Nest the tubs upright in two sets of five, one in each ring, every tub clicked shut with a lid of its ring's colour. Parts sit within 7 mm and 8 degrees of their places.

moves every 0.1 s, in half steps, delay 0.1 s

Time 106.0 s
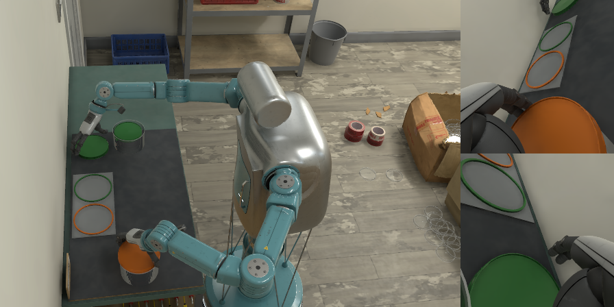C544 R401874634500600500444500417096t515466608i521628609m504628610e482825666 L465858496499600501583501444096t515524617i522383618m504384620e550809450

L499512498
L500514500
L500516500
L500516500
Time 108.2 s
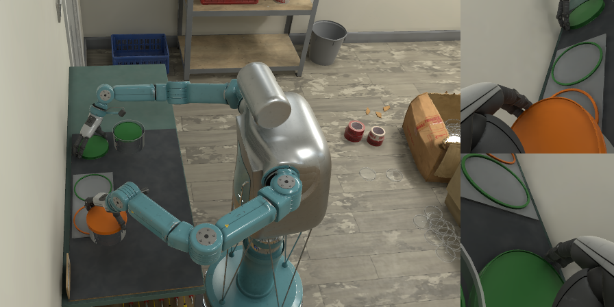C544 R401877633499600500444499417096t516474615i521617618m504616621e483826666 L431855532499600501583501445096t516524617i521384619m504384620e510810481

R503428501t499504502i499491504 L441510562e454498584
R505418501 L455516547e469500566
R514420504t498505502i499489504m501494502 L470514529
R539432512i499487505m501493502 L486510512
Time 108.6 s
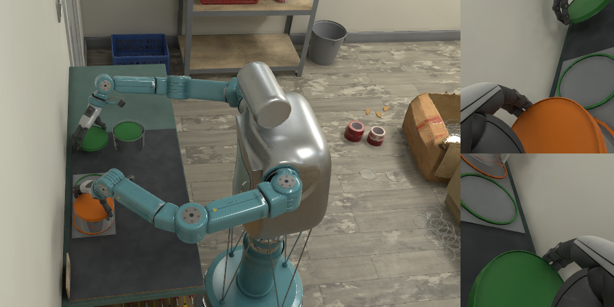C544 R402862634499600500444500417096t516476616i521618618m504616620e483821670 L420857544499600501583501445096t516525617i522384619m504385620e503810496

R567448519e541496578
R591472526t498506502i499486505m501492502e558504593
R602492529499498498500e570506593
R605502530t498508503i499485505m501491502e576500588
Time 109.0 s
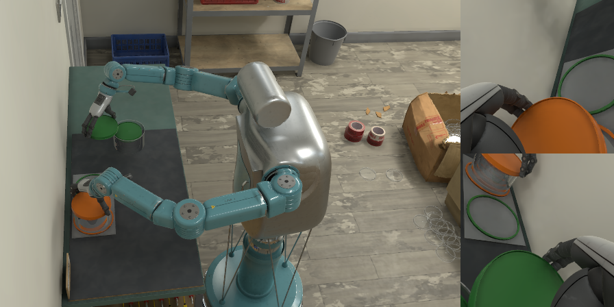C544 R417852638499600500444500417096t515476616i521617618m504616620e494821688 L419858545498600501583502445096t516525617i522384619m504385620e503811496

R598502526
R577500520t499509504i499483506
R549502513t499510504m501490502
R525502507t499512504i499482506
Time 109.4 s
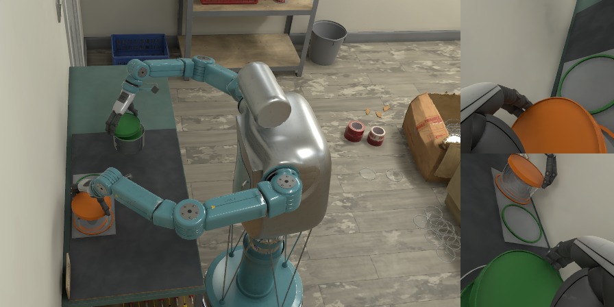C544 R435853642499600500444500417096t515475616i522617618m504615620e507819700 L419858545498600501583502445096t516525617i522384619m504385620e503810496

hold
Rt498514505i498481506m501490502
L500498500
Rt498515506i498480507m501489503
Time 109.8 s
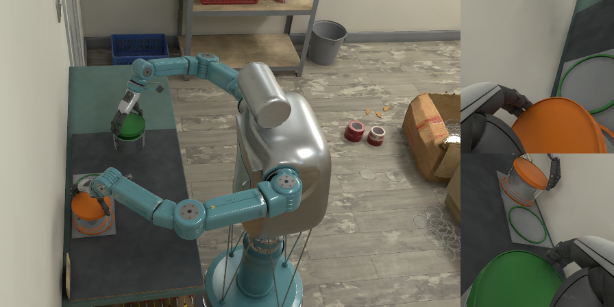C544 R437853643500600500444500417096t515476617i522616618m504615620e508819701 L419858545498600501583502445096t516525617i522384619m504385620e503810496

R499504498 L500500500
R499512498 L500504500503500498500t500483506i497522507
R498520501 L500508500
R499524503 L500508500
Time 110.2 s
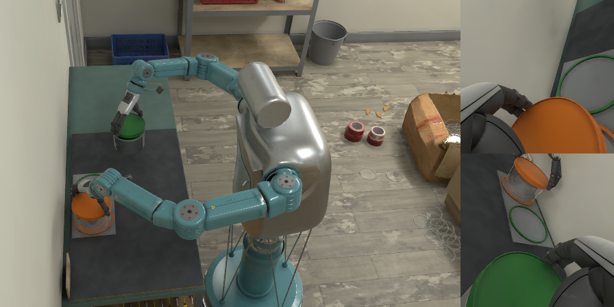C544 R437855643500600500445500417096t515474616i522615619m504614621e508819701 L419859545499600502583502445096t516525617i521384619m504385620e503811496

R500522500 L500506500
R500516500 L500504500
R500512500 L500502500
R500514500
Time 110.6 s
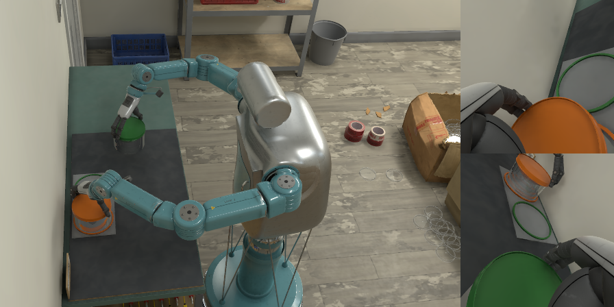C544 R436858643500600499445499417096t515474616i522615619m504614621e508820701 L419860545499600502583502445096t516525617i521384619m504385620e503812497

R501520502500500500500
R501522502
R500512500
Lt498484505
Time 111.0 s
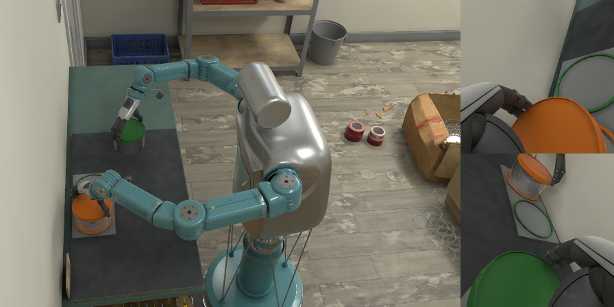C544 R436861643499600499445499417096t515474616i522616619m504614621e509821701 L419860545499600502583502445096t516525617i521384619m504385620e503812497

hold
Rt500516506
hold
R500508500 Lt499487505i499517506m501508502
R496500489 Lt499496502i499506503m500503501
R489488474 Lt500501500i500499500m500499500
R479476448 L498498501t501501499i500499499m500499499
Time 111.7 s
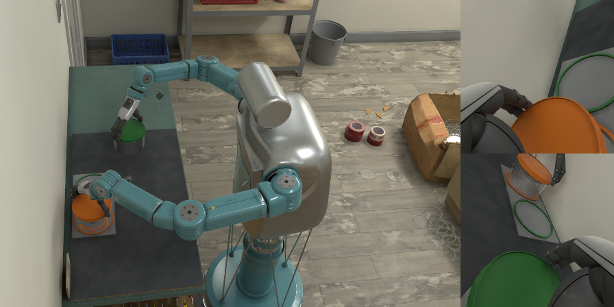C544 R436860641500600499445499417096t515474616i522615619m504614621e507822699 L419860545499600502583502445096t516525617i521382618m504383620e503812497

R471468426 L500496500t500502498i500500499m500499498
R468476412 Lt500502498i500499499m500498498
R465488407 L502494499t498505496i500494495m500494495
R464496405 L510490494500498500500t499508493i500490491m500493494
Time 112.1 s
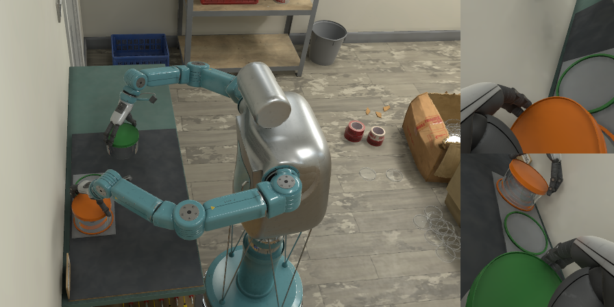C544 R430856626500600500445500417096t516474616i522615619m504614621e495825687 L419859545499600502583502445096t516528614i521380616m504381618e503811496

R464498405499500503500t498515505 L525482488500494500500t499505495i500493493m500492493
R464498405 L548478479499488498500i500497497m500495496
R466498404e457494421 L568478470499484498500m500498498
R466498404e459488417 L581486465499480498500
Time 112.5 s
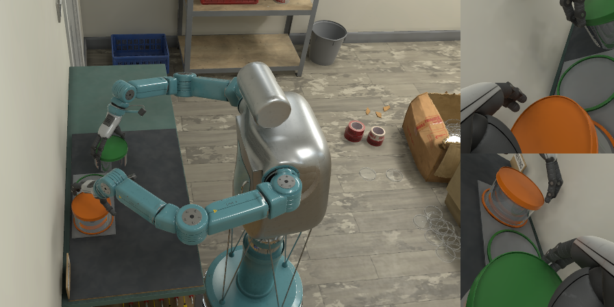C544 R422856606500600499445499417096t516475617i522616619m504614621e484825671 L426855542499600501587501450096t515534609i522372609m504372611e508809485

R464498405 L589496462499478498500i500501500
R465500412 L591502461499478498500
R470502420 L590502460499478498500e557492435
R478506441 L591500461501478497500e558490441
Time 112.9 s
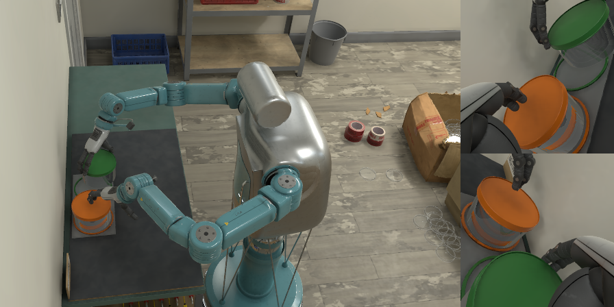C544 R414856587500600499445499417096t516475617i522616619m504614621e478823653 L444854533499600501593501464096t515534609i522373609m504373611e519807469

R486510464 L591500461501478497500
R494506485 L586500464499480498500
R497502495 L578500467498482497500
L557500474498486497500
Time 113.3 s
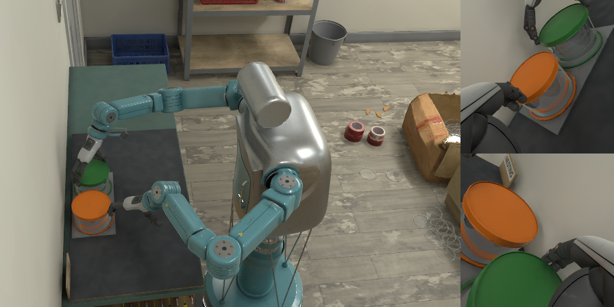C544 R412857580499600499445499417096t516475617i522616619m504614621e477822647 L461854526499600501597501477096t515534609i522373609m504373611e529807461

Rt497513505i497481506m502490502 L537502483499490498500
L517502493
hold
hold
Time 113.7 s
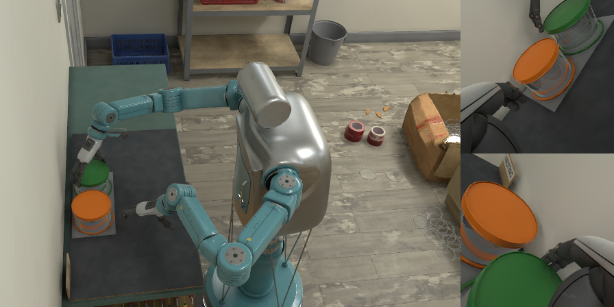C544 R412857580499600499445499417096t515475616i521616619m504614621e477822647 L469854522499600500599501485096t515534609i522373609m504373611e535807457

L500500500
hold
R501500502
R503504501499500498500
R503506501498500497500
